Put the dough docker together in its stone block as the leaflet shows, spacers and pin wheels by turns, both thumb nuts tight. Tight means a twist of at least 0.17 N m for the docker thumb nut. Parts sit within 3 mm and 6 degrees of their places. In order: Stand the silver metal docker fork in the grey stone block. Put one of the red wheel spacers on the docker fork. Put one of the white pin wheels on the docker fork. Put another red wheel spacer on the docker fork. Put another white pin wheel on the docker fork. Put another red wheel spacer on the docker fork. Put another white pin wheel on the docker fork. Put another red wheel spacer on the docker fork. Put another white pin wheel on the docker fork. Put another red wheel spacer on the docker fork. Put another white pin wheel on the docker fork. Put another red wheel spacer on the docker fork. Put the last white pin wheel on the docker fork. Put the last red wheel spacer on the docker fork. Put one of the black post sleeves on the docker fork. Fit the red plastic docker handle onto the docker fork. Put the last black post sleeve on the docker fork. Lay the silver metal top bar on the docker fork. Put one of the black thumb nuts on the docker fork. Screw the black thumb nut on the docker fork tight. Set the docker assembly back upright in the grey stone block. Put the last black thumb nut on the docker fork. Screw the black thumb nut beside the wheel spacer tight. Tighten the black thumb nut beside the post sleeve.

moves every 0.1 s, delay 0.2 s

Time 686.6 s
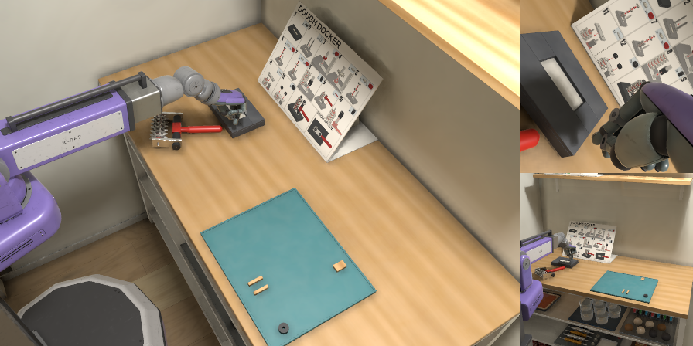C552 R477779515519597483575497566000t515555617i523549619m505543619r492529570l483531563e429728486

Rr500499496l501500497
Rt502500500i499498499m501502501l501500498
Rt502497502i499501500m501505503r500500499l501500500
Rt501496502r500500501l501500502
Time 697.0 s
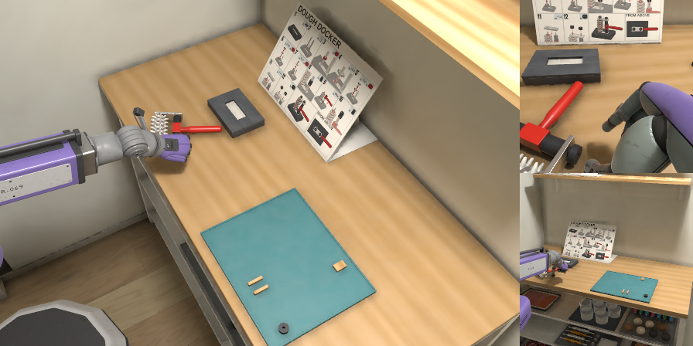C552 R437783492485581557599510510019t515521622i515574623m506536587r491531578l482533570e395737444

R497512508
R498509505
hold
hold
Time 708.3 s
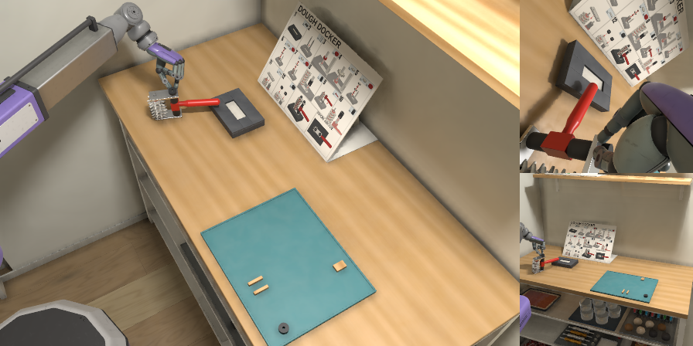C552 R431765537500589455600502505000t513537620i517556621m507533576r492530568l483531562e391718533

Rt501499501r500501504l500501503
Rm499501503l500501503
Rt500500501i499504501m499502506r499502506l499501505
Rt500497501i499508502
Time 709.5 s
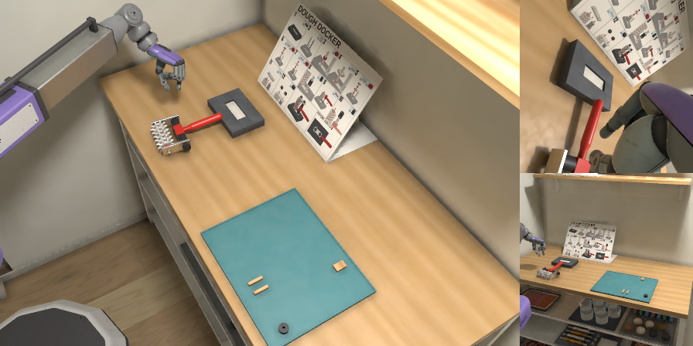C552 R431766537500589455600502505003t515531622i516564622m506536587r491531578l482533571e391718532

hold
hold
hold
hold
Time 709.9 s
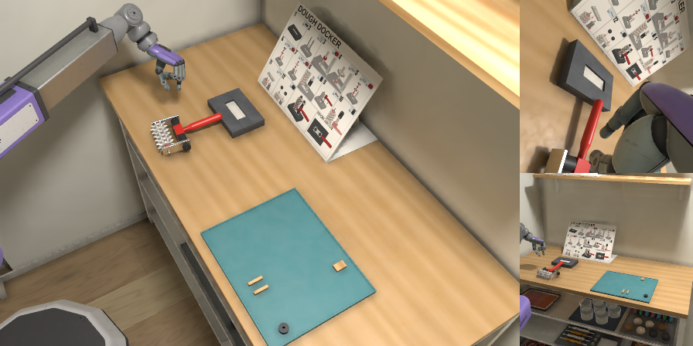C552 R431766537500589455600502505003t515531622i516564622m506536587r491531578l482533571e391718532

hold
R502499492505499502500t500499500i500501500
R504499486511498504500t500496500i499504500
R506500479515497505500t500492500i499508500
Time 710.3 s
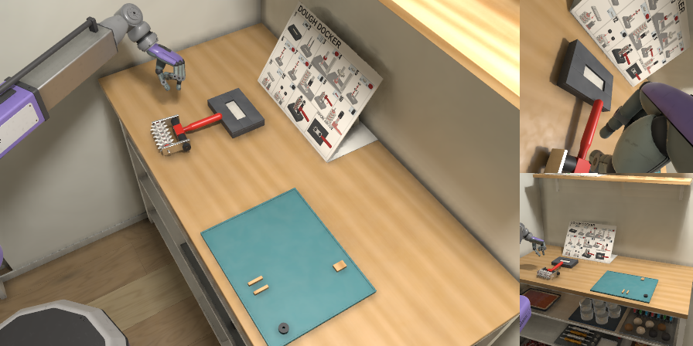C552 R431766537500589455600503505003t515531622i516564622m506536587r491531578l482533571e391718532

R507500477517497505500t500491500i499509500
R506500477518497505500i500507500
R506500477518497505500
R506500477517497505500
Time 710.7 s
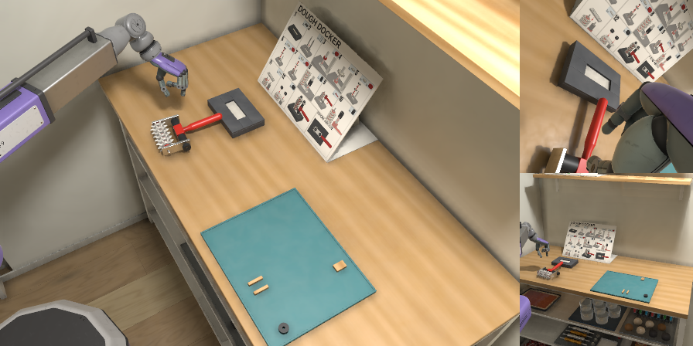C552 R433767530494596474599508510015t515523622i515572623m506536587r491531578l482533571e395715518

R507500477517497506500
R506501477518498506500
R506501477518498505500
R507502477517497505500
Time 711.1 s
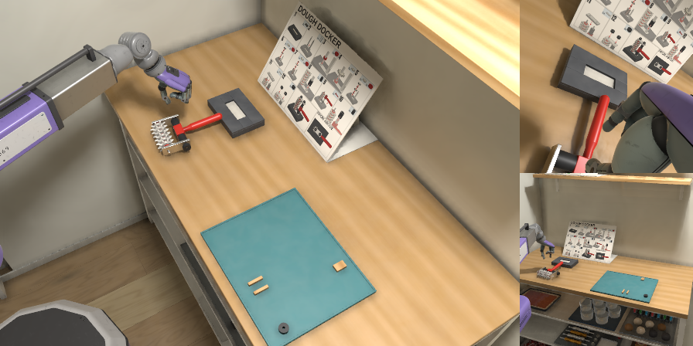C552 R436767522487599497598513517018t515522622i515574623m506536587r491531578l482533571e399714498

R508504477516497505500
R508507477515498505500
R508509475513498504500
R509511474512498504500
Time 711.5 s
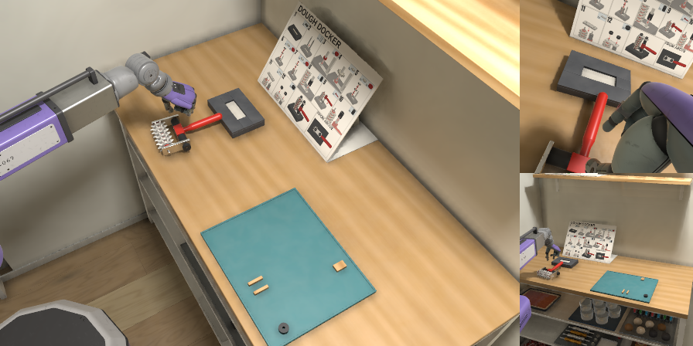C552 R439769514479596520596516524018t515522622i515574623m506536587r491531578l482533571e404716479

R509512474512498503500
R509512474512498504500
R508511475511498504500
R508512475511499504500
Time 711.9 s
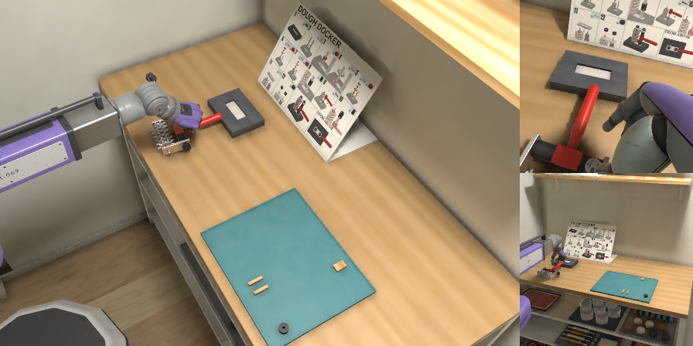C552 R442773505473590535594517530018t515522622i515574623m506536587r491531578l482533571e409723463

R508512476512499503500
R508512476512498503500
R508512477511498503500
R504513485508499503500
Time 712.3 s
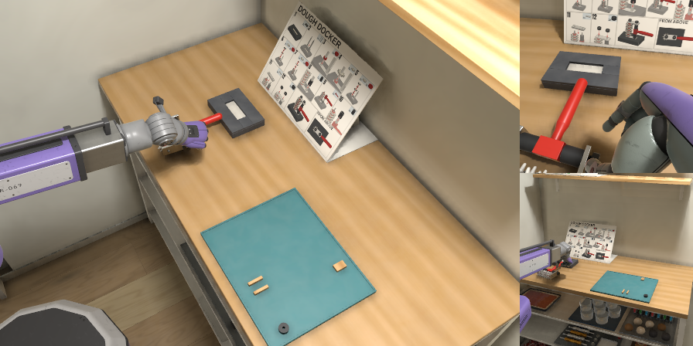C552 R445778496467581548592516535018t515522622i515574623m506536587r491531578l482533571e414731449

R499515495505499502500
R496515504
R495513507501500500500
R496507506
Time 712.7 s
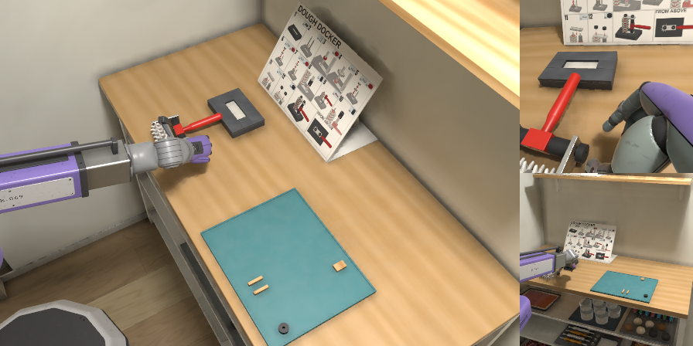C552 R446784492463575556591516538018t515522622i515574623m506536587r491531578l482533571e418738440

hold
hold
hold
R499501501500500499500
R497503503501500498500
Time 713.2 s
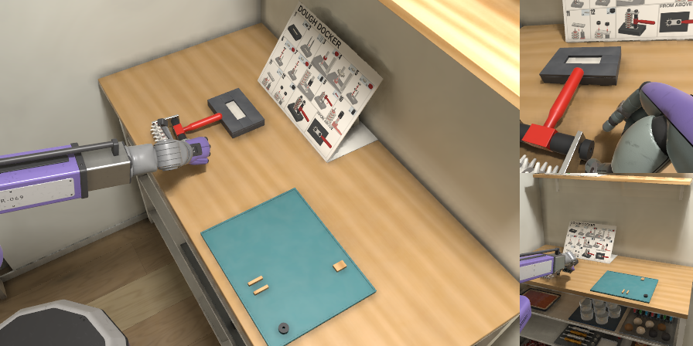C552 R445787494464574556591516538018t515522622i515574623m506536587r491531578l482533571e417742441

R496504504501500497500
R496504503501500497500
R497503503501500498500
R497503504501500498500
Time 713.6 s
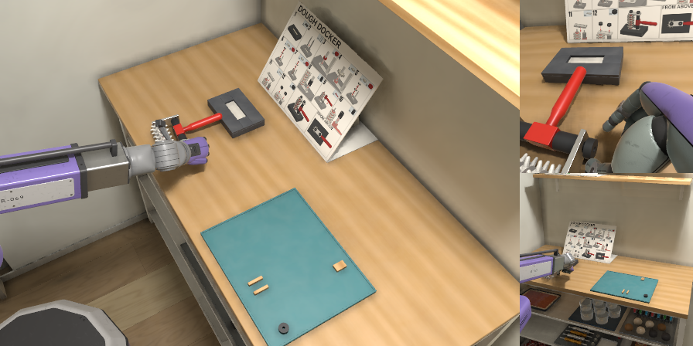C552 R444788495466575557591513538018t515522622i515574623m506536587r491531578l482533571e415743442

R497504504
R497505504501500499500
R497505503
R497504503
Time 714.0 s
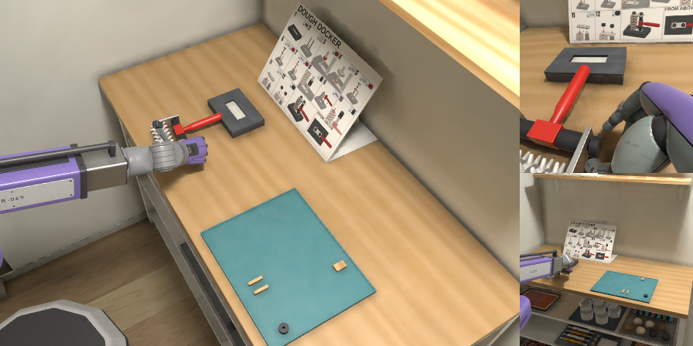C552 R443790497467575558592510539018t515522622i515574623m506536587r491531578l482533571e413745443

hold
hold
hold
hold
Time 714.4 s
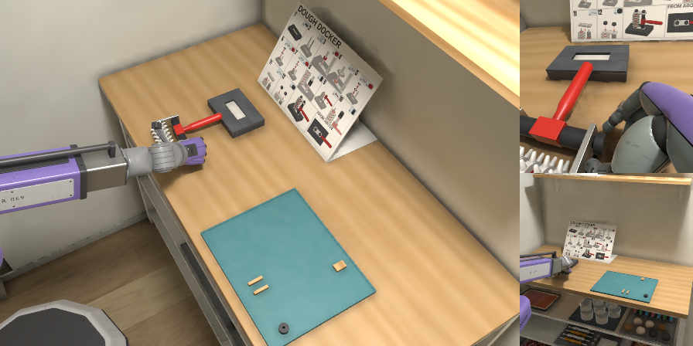C552 R442791498468575558592510539018t515522622i515574623m506536587r491531578l482533571e412747444

R500498499
R501497499
hold
hold
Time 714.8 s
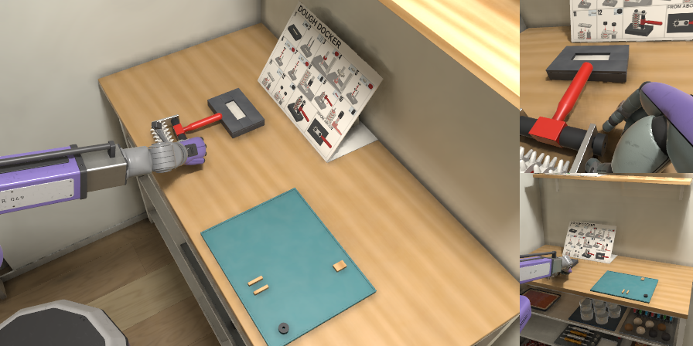C552 R443791498468575558592510539018t515522622i515574623m506536587r491531578l482533571e412747444

hold
Rt501504500
Rt501506500i500496500
Rt500505500i500493500
Rt500504500i500491500
Rt499504500
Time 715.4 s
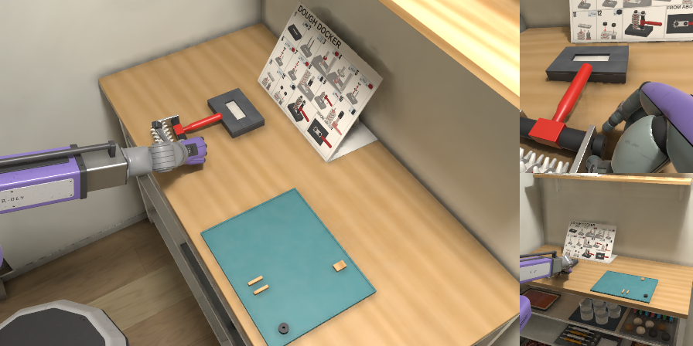C552 R443791498468575558592510539013t515526622i515572623m506536587r491531578l482533571e413747444

Rt500504500i500498500
Rt500501499
Rt501506498i501495499m500499498r500499498l500499498
Rt501512496i502489498m500498496r500499496l501499496
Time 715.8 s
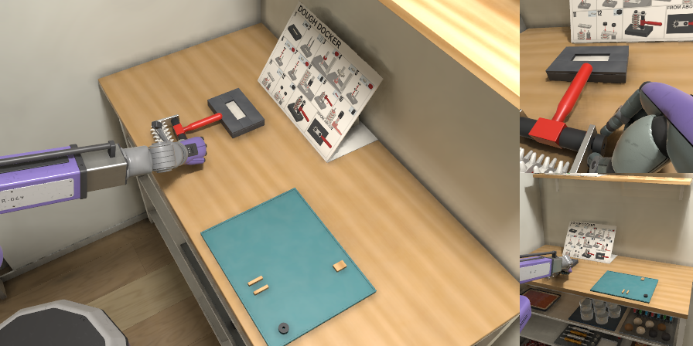C552 R443791498468575558592510539008t515528622i515566623m506536587r491531578l482533571e413747444

Rt501514495i502487497
Rm501498496r501499496l502499496
Rt501514496i501487497m501498496r501499496l501499496
Ri502487497m500498496r500499496
Rm500499496r500499496l501499496
Rm500499496r500499496l501500496
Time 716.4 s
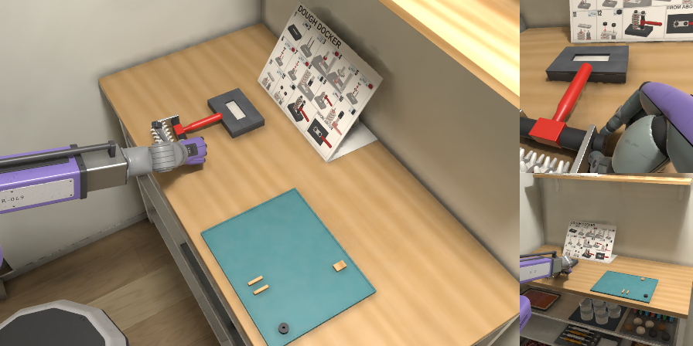C552 R443791498468575558592510539004t515530621i515564622m507533581r492530572l484531565e413747444

Rm500499496r500499496l501500496
Rt502513496m500499496r500499496
Rm500499496r500500496l500500498
hold
Rm500500497r500500497l500500498
hold
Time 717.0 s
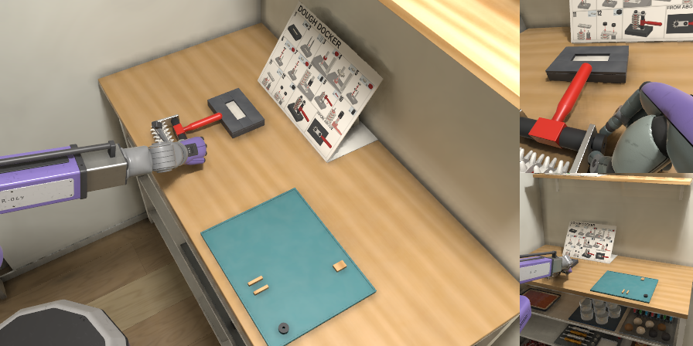C552 R443791498468575558592510539003t515530621i516564623m507531573r492528565l484530558e413747444

hold
Rm500501498r500501498
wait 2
R500498500499500500500
R499496500498500499500
R499495500497500499500
R499495500496500498500
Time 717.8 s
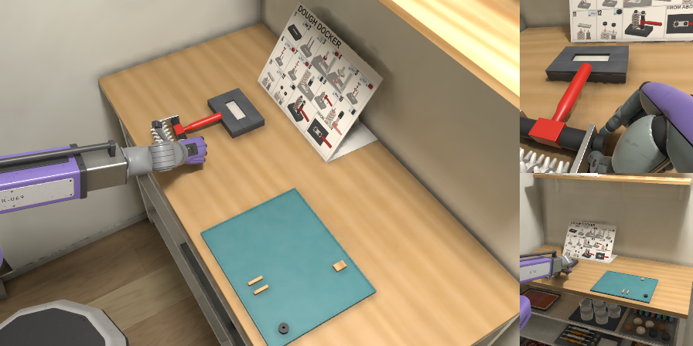C552 R443791498468575558592510538003t515530621i516564623m507533570r492529563l484530556e413746444

R499495501496500498500
R499494501495500498500
R498492502494500498500
R498491503493500497500
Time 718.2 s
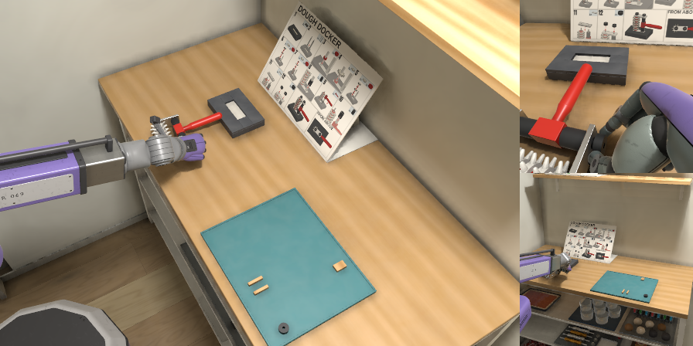C552 R443789498470579553592510538003t515530621i516564623m507533570r492529563l484530556e411744446

R498490504492500496500
R498488505491500496500
R497487506490500496500
R497487506489500495500
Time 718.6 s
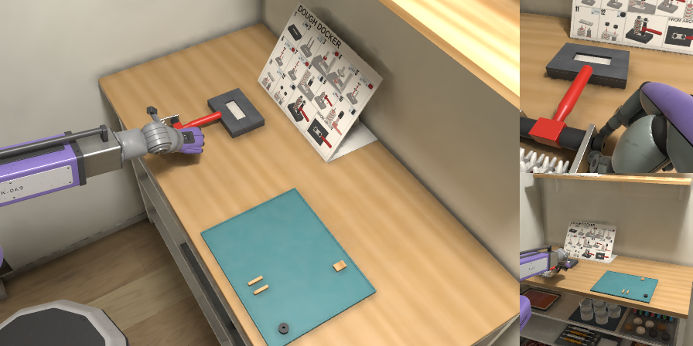C552 R442786500474585545593509537003t515530621i516564623m507533570r492529563l484530556e410739450

R496488508487499495500
R496488509487500494500
R495487510486500494500
R495487510486500494500
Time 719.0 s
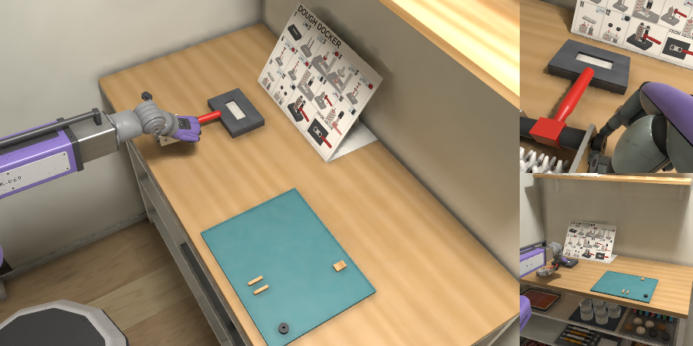C552 R441782502480593530593509536003t516530622i516564623m507533570r492529563l484530556e406731458

R495487511486500494500
R495487512486500494500
R494486512486500494500
R494487512486500494500
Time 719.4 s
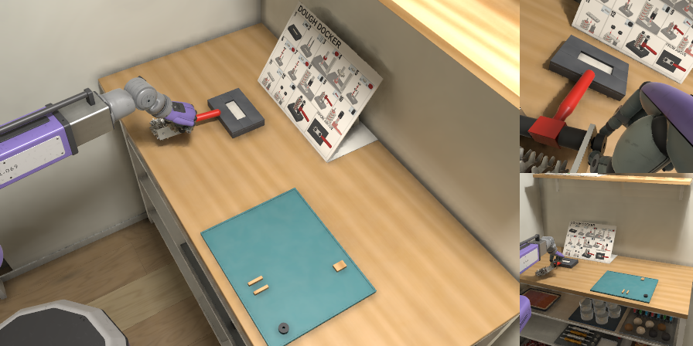C552 R439777506488599511594507534003t515530621i516564623m507533570r492529563l484530556e402725469

R494488512487500495500
R495489512488500495500
R495491511489499495500
R495493510490499496500
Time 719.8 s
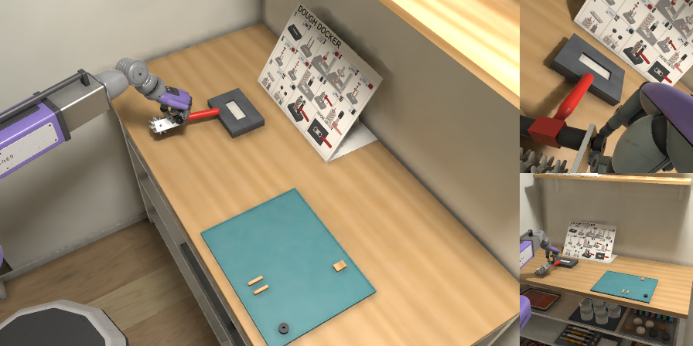C552 R437772510497600493594506532003t515530621i516564623m507533570r492529563l484530556e397720481

R496494509491500497500
R496495507492500497500
R496496506493500497500
R497496506495500497500
